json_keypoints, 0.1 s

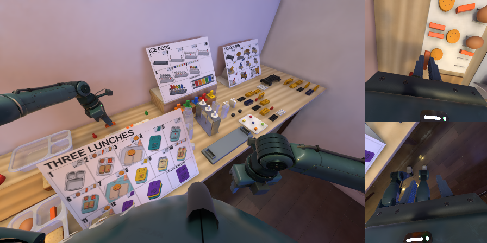R 289 -167 123, 0 0 -100, 18 -98 0, 50. L 558 422 94, 13 -15 -98, -79 -61 -1, 13. Base. Head 6 45. Camera 111 8 579, 71 7 -70, 10 -100 0
{"right": {"points": [289.4, -167.0, 242.9, 283.0, -132.6, 122.8, 295.5, -201.9, 123.0]}, "left": {"points": [542.8, 440.7, 211.6, 545.4, 412.2, 93.8, 571.5, 432.6, 94.1]}, "base": [0.0, 0.0, 0.000], "head": [0.098, 0.779]}

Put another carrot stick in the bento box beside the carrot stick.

{"right": {"points": [289.1, -166.7, 243.0, 282.8, -132.4, 122.9, 295.3, -201.7, 123.1]}, "left": {"points": [501.6, 465.9, 234.2, 499.1, 441.4, 115.9, 525.3, 454.4, 116.2]}, "base": [-0.1, -0.1, 0.000]}
